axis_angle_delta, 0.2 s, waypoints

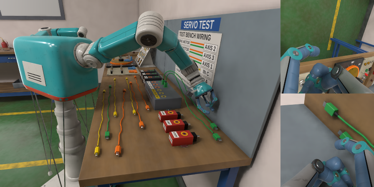R 213 -803 914, -18 -65 -74, 86 26 -44, 0, tips 0 26 78, 25 0 123, 0 25 123, 15 0 92. L 484 359 1030, 32 47 -82, -25 88 41, 0, tips 0 -26 79, 25 0 123, 0 -25 124, 15 0 92. Base. Camera -492 -868 1256, 78 49 -39, 54 -84 0

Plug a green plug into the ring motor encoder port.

right position: 0.3 -0.1 -0.5; thumb: 0.0 -0.3 0.6; index: 0.0 0.0 0.0; middle: 0.0 0.0 0.0; ring: 0.3 0.0 -0.8
left position: 0.0 0.0 0.0; thumb: 0.0 0.2 0.6; index: 0.0 0.0 0.0; middle: 0.0 0.0 0.0; ring: 0.3 0.0 -0.8
base: 0.0 0.0 0.0
